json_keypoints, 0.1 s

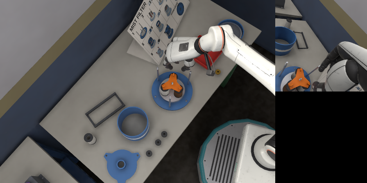R 562 -198 1116, 2 0 -100, 99 13 2, 19, tips 21 38 176, 22 95 178, 9 62 105, -14 57 93, -30 55 85. Camera 474 298 2308, 18 -27 -95, -95 -29 -9
{"arm": {"points": [560.2, -197.9, 1236.1, 543.2, -200.4, 1115.8, 581.6, -195.3, 1116.5], "thumb": [21.4, 38.3, 176.3], "index": [21.6, 94.9, 178.3], "middle": [9.2, 61.8, 105.3], "ring": [-14.4, 57.5, 93.4], "little": [-30.0, 55.3, 84.7]}}

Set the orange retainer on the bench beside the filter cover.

{"arm": {"points": [569.8, -190.3, 1206.6, 554.6, -192.6, 1086.0, 592.9, -187.5, 1087.3], "thumb": [21.5, 38.2, 176.4], "index": [21.4, 94.3, 178.2], "middle": [9.1, 62.1, 105.4], "ring": [-14.5, 57.4, 92.8], "little": [-30.1, 55.8, 84.4]}}
